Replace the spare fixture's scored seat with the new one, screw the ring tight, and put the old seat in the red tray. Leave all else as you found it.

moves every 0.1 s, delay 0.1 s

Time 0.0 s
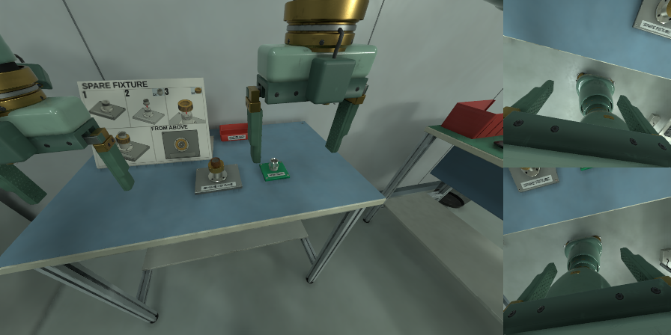C540 R514538301497600502598503520110e586497296 L437547290500600501597500525110e381507247

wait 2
B503501500
B506502500
R499500501 L499500501 B508503500
R500500500 B511504500
B514505500
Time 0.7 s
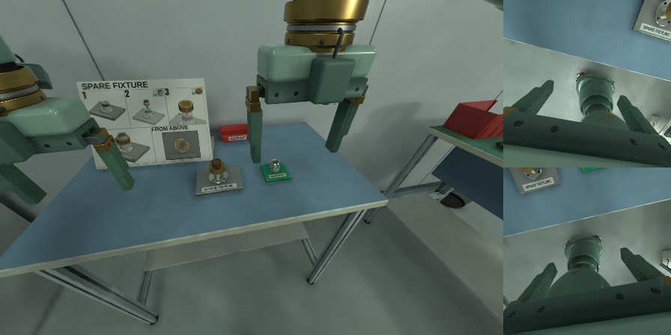C540 R514538301497600502598503520110e585497296 L437547290500600501597500525110e381507247

B516506500
L500500500 B517506500
B520507500
B522508500
B523508500
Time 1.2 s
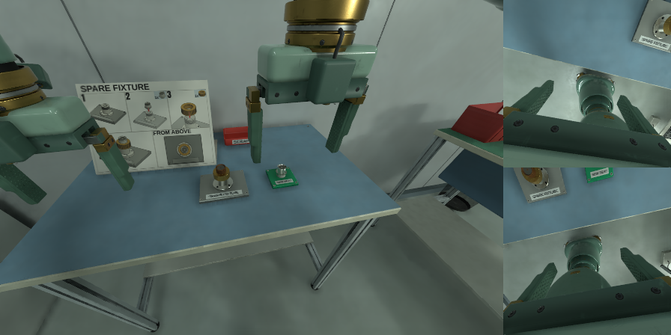C540 R514538301497600502598503520110e585497296 L437547290500600501597500525110e381507247

B523508500
B524509500
B525509500
B525509500
B525509500
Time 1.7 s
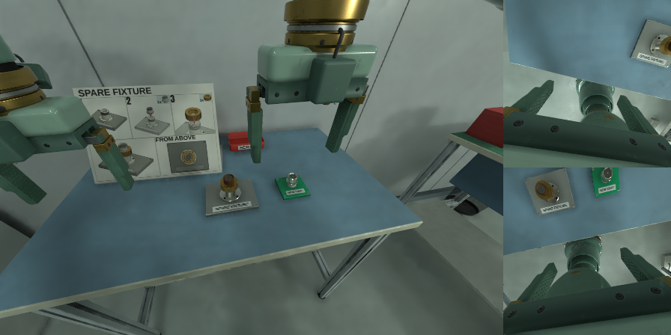C540 R514538301497600502598503520110e585497297 L437547290500600501597500525110e380507248

B525509500
B524508500
B522508500
B521507500
B519507500
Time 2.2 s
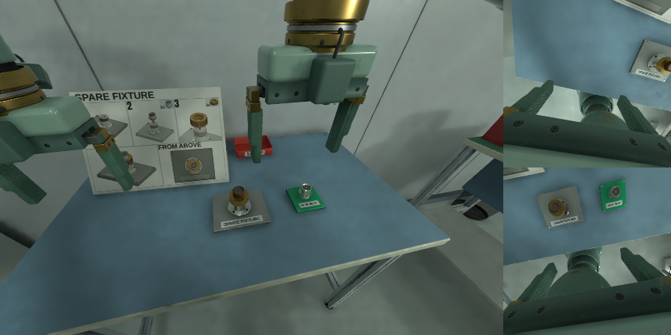C540 R514538301497600502598503520110e586497296 L437547290500600501597500525110e381507247

B517506500
B515505500
B513504500
B510504500
B507503500
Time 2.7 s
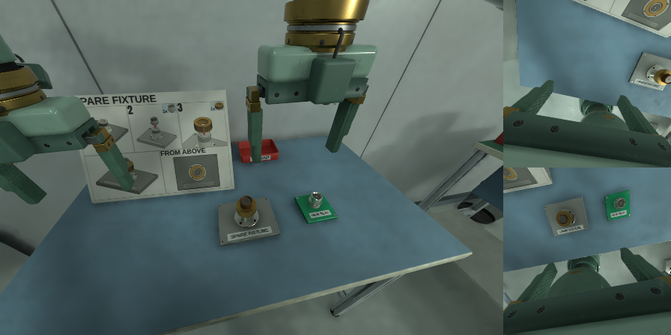C540 R514538301497600502598503520110e586497296 L437547290500600501597500525110e381507247

B505502500
hold
hold
hold
hold
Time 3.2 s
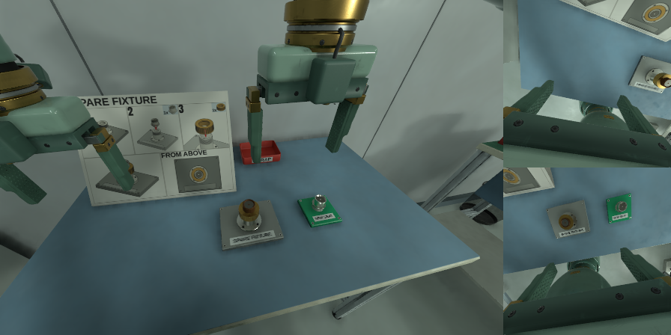C540 R514538301497600502598503520110e586497296 L437547290500600501597500525110e381507247

hold
R507504501501503500460 L505501501500509500465
R516509502502506500460 L510503502500520500500
R527516505502509500461 L516506505500534500500
R535522508503512500500 L521508506500545500500
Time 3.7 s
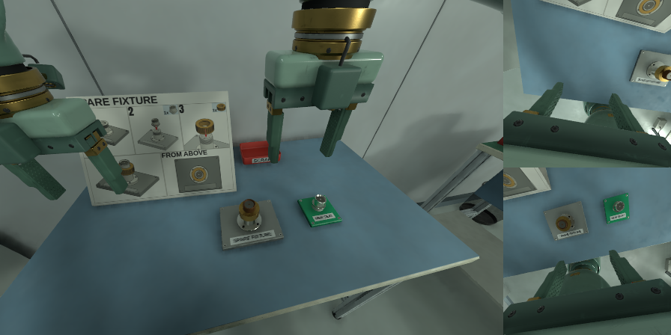C540 R517540302497600504599502516070e589499296 L439548290500600501599500511075e382508249

R540525509504515499500 L524510507500550500500
R542525509504516499500 L525511507500552500500e514523530
R543525509504516499500 L525511507500554500500e516527530
R543526509505516499500 L525510507500554500500e518522527
R543525508505516499500 L526509507501553500500e519514522
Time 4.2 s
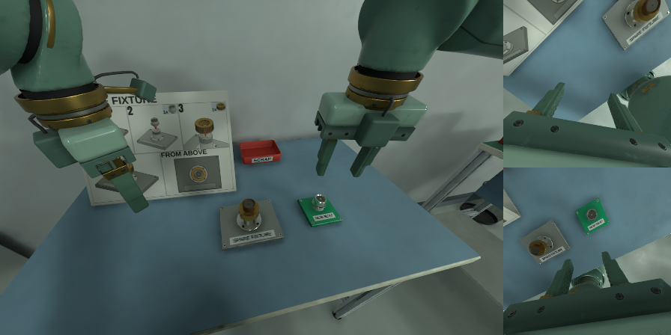C540 R538553307499599510599502489050e608510289 L449553294500600500568500427075e389519264

R543525508504516499500 L525511507500553500500e519513520
R541524509504515499500 L525510507500554500500e519512518
R537522508504513499500 L525510507500554499500e520509516
R529516505503510499500 L525510506500554499500e520510515
R519510503502507499500 L525510506501554500500e523513516
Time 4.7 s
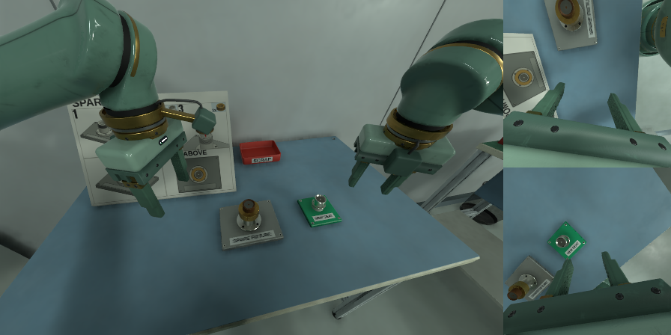C540 R559566312503598517593503464050e624524276 L460558300500600499485499401075e400525275

R509504502 L524510507501554500500e521513514
R502501501501501499500 L524510508501554499500e521510512
R500499500 L524510507500554499500e521511511
L524509507500554500500e524511511
L525509508501553500500e524511510
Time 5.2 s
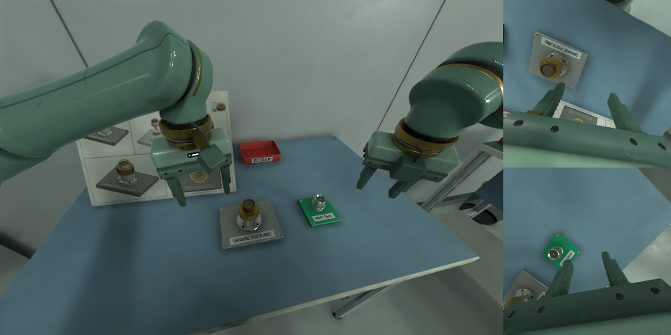C540 R566570314506598520590503456050e627528274 L476564307500600499404500471075e412532283

L526510507501554499500e524512509
L525511507501554499500e524512508
L524510507501553500500e524513506
L523509506500551500500e524512505
L522508506500548499500e522510504
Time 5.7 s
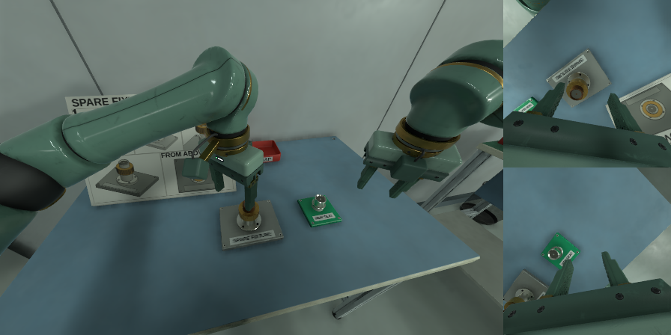C540 R566570314506598520590503456050e627527273 L492570312499600499424500565075e425538287

L517507505501537499500e517510503
L511504503501524500500e511507501
L505502501501512500500e505503500
hold
hold
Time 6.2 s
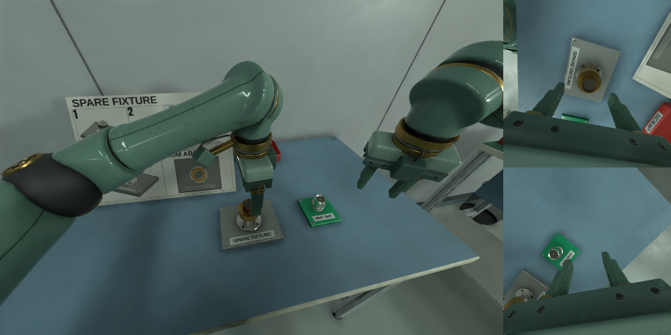C540 R566570314506598520590503456050e627528274 L501573313499600500473500596075e434542289

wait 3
L500499499
R500499499
hold
hold
L499506500500500500493
L497513500
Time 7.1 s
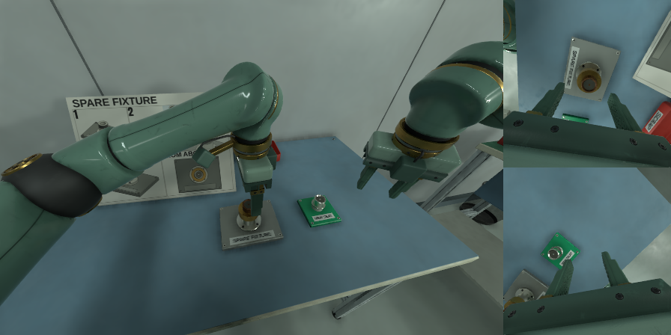C540 R566570314506598520590503456050e627528274 L501573313499600500473499596075e434542289

L497518500
L497520500
L498519500
L499517500
L500514500
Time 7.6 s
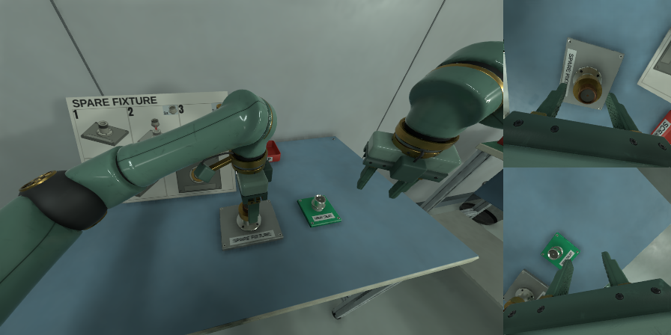C540 R566570314506598519590503456050e627528273 L500582313499600500473500596068e432550288

L500512499
L500507499
hold
hold
L500499499500500500460
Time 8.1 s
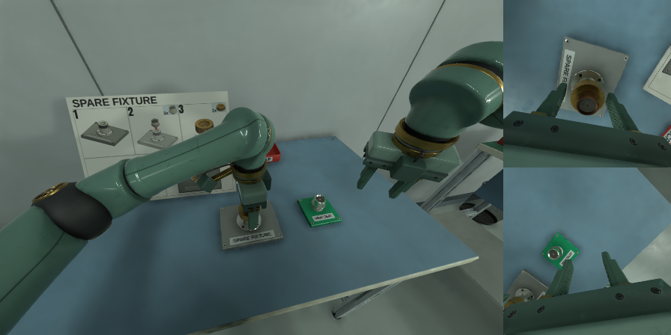C540 R566570314506598520590503456050e627528273 L499588313499600500473500596068e432554287

L500499500500500500460
L500500499499500500460
L500500499500500500490
L500500499500500500490
L500500499499500500490
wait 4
L500500499500477500500
L500500499500454500500
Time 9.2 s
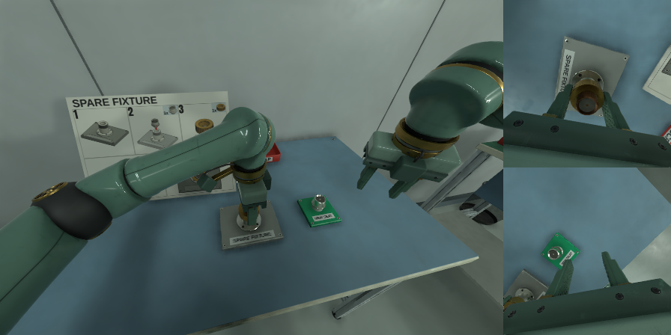C540 R566570314506598520590503456050e627528274 L499588313499600500473500596049e432554288

L500500499500444500500e495481502
L500500499499444500500
L500500499499443500500
L500500499500443500500
L500500498500445500500
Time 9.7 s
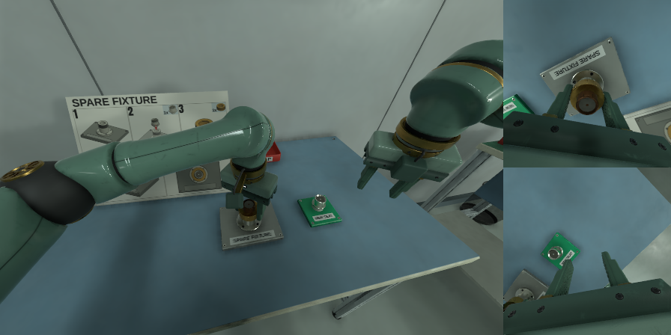C540 R566570314506598520590503456050e627527273 L497587315499600499406500533049e430543288

L500500498500445500500
L500500498500445500500
L501500498500444500500
L501500498500445500500
L501500499500445500500
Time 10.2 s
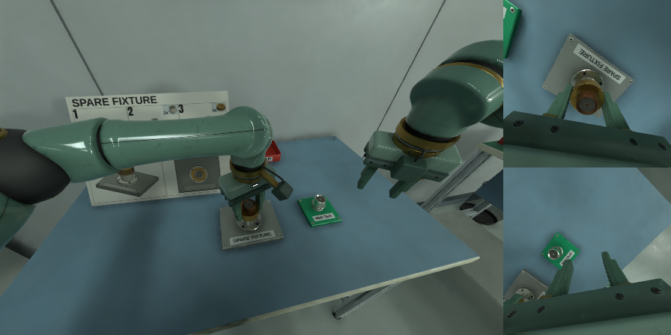C540 R566570314506598519590503456050e627527273 L495587314500600499417500444049e429531287

L501500499500444500500
L501500499500444500500
L501500499500445500500
L501500499500445500500
L501500499500445500500
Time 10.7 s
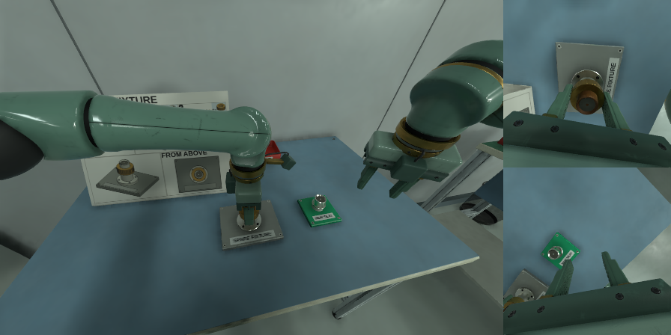C540 R566570314506598520590503456050e627528274 L495587311501600500518500402049e432519285

L501500500500444500500
L501500500500444500500
L501500500500444500500
L501500500500445500500
L501500500500445500500e506493497
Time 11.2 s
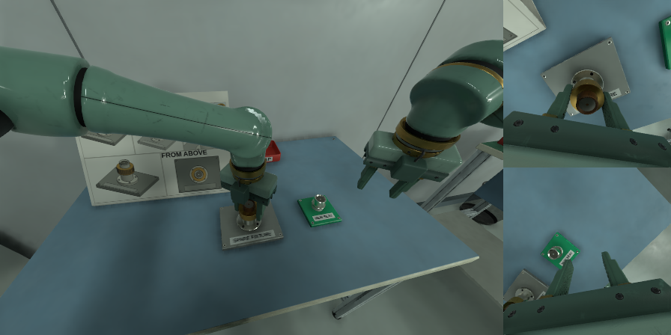C540 R566570314506598520590503456050e627528274 L497587309500600501590500456049e437508281

L501500500500444500500e499502501
L501500500500448500515
L500500500500467500508
hold
L500499500
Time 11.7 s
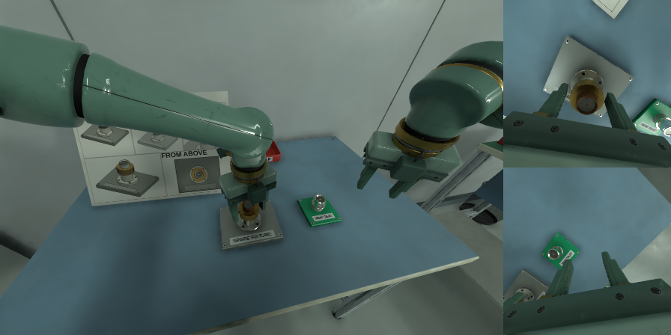C540 R566570314506598519590503456050e627528274 L499588310500600501585500553058e439505280

L500499500500504500500
L500500499500523500500
L500500499500544500500
L500500500500555500500
L499500500500556500500
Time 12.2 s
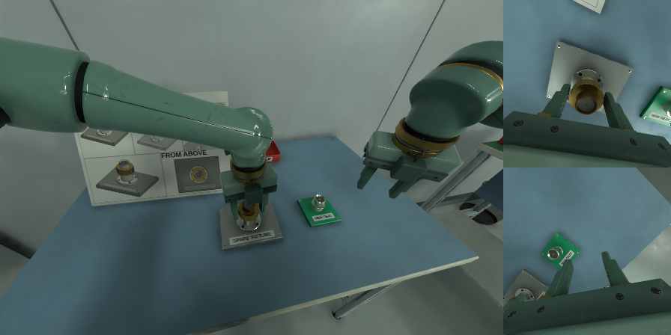C540 R566570314506598520590503456050e627528274 L499587310500600501597500523057e437508281

L500499499500555500500
L500499499500556500500
L500500500500555500500
L500500500500555500500
L500500500500556500500
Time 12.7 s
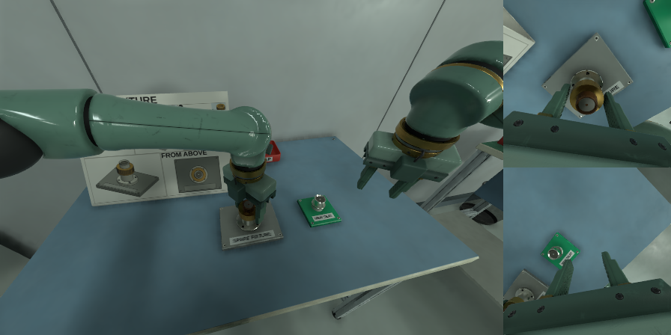C540 R566570314506598520590503456050e627528273 L496587310501600500569500427057e431521286

L500500500500556500500
L500500499500555500500
L499500499501555500500
L500500499501555500500
L500500499500555500500
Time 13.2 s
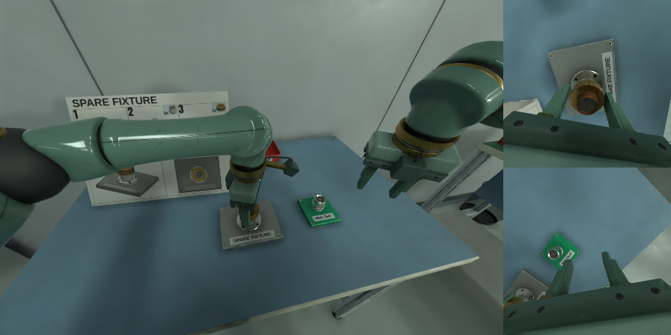C540 R566570314506598520590503456050e627528273 L495587312501600499472500404057e429533288

L501500500500556500500
L500500500500556500500
L500500499500555500500
L500500499500555500500e504524500
L500500500501556500500
